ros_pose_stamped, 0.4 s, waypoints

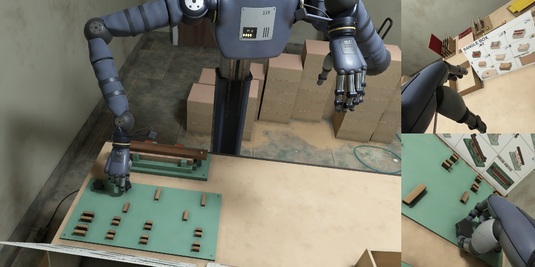R 432 -496 24, 1 -1 -100, 97 -24 1, 18, tips 15 23 124, 15 69 125, 6 44 66, -10 40 59, -21 40 53. L 576 61 463, 0 0 -100, -100 0 0, 96, tips 15 12 123, 21 -106 124, 4 -106 125, -13 -107 122, -28 -104 102. Base. Camera 1207 -367 902, -75 13 -65, 14 99 3
right_pose: {position: {x: 0.4320, y: -0.4959, z: 0.0238}, orientation: {x: 0.787, y: 0.617, z: 0.000, w: 0.005}}
right_gripper: {position: 0.0185}
right_thumb: {thumb_x: 0.0151, thumb_y: 0.0232, thumb_z: 0.1240}
right_index: {index_x: 0.0151, index_y: 0.0694, index_z: 0.1251}
right_middle: {middle_x: 0.0061, middle_y: 0.0438, middle_z: 0.0664}
right_ring: {ring_x: -0.0098, ring_y: 0.0404, ring_z: 0.0590}
right_little: {little_x: -0.0207, little_y: 0.0403, little_z: 0.0534}
left_pose: {position: {x: 0.5758, y: 0.0613, z: 0.4629}, orientation: {x: 0.707, y: -0.707, z: -0.001, w: 0.000}}
left_gripper: {position: 0.0960}
left_thumb: {thumb_x: 0.0151, thumb_y: 0.0120, thumb_z: 0.1231}
left_index: {index_x: 0.0211, index_y: -0.1057, index_z: 0.1242}
left_middle: {middle_x: 0.0040, middle_y: -0.1062, middle_z: 0.1253}
left_ring: {ring_x: -0.0125, ring_y: -0.1069, ring_z: 0.1215}
left_little: {little_x: -0.0281, little_y: -0.1044, little_z: 0.1022}
base: {forward: 0.0000, left: 0.0000, turn_left: 0.000}

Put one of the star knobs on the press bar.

right_pose: {position: {x: 0.4324, y: -0.4960, z: 0.0317}, orientation: {x: 0.788, y: 0.616, z: 0.000, w: 0.005}}
right_gripper: {position: 0.0037}
right_thumb: {thumb_x: 0.0152, thumb_y: 0.0320, thumb_z: 0.1222}
right_index: {index_x: 0.0163, index_y: 0.0593, index_z: 0.1225}
right_middle: {middle_x: 0.0061, middle_y: 0.0438, middle_z: 0.0630}
right_ring: {ring_x: -0.0098, ring_y: 0.0413, ring_z: 0.0571}
right_little: {little_x: -0.0207, little_y: 0.0413, little_z: 0.0512}
left_pose: {position: {x: 0.5758, y: 0.0614, z: 0.4629}, orientation: {x: 0.707, y: -0.707, z: 0.000, w: 0.000}}
base: {forward: 0.0001, left: 0.0000, turn_left: 0.001}
